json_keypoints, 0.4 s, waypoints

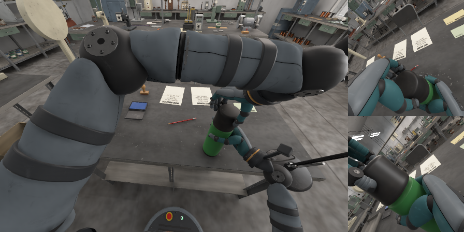R 413 -119 156, 26 96 -8, 97 -26 0, 58, tips 15 15 123, 21 101 126, 4 76 125, -13 87 121, -28 99 105. L 404 -142 251, 1 0 -100, -95 -30 -1, 65, tips 18 -8 124, 21 -88 125, 3 -87 125, -13 -79 122, -28 -82 109. Camera 133 6 521, 67 7 -74, 10 -100 0
{"right": {"points": [382.1, -234.2, 165.2, 375.1, -108.5, 156.1, 450.7, -128.7, 155.8], "thumb": [15.4, 15.0, 122.7], "index": [20.6, 101.1, 125.6], "middle": [3.6, 75.5, 124.8], "ring": [-12.7, 87.0, 121.4], "little": [-27.8, 98.6, 105.4]}, "left": {"points": [403.3, -141.9, 371.0, 364.1, -155.3, 250.6, 444.8, -129.4, 251.3], "thumb": [18.2, -7.9, 124.4], "index": [21.1, -88.4, 125.3], "middle": [3.4, -86.9, 125.1], "ring": [-12.6, -79.0, 121.6], "little": [-27.7, -82.0, 109.4]}}

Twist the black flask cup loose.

{"right": {"points": [378.9, -233.7, 166.1, 380.7, -110.0, 156.0, 441.6, -127.1, 156.1], "thumb": [17.5, 56.0, 111.7], "index": [19.9, 82.4, 129.2], "middle": [4.0, 67.9, 122.6], "ring": [-12.6, 85.7, 121.5], "little": [-27.7, 97.2, 106.6]}, "left": {"points": [403.8, -142.3, 371.0, 362.8, -155.7, 250.8, 446.0, -129.0, 251.2], "thumb": [18.2, -6.7, 124.4], "index": [20.9, -90.4, 125.2], "middle": [3.4, -88.8, 125.1], "ring": [-12.6, -81.6, 121.6], "little": [-27.7, -84.0, 109.4]}}
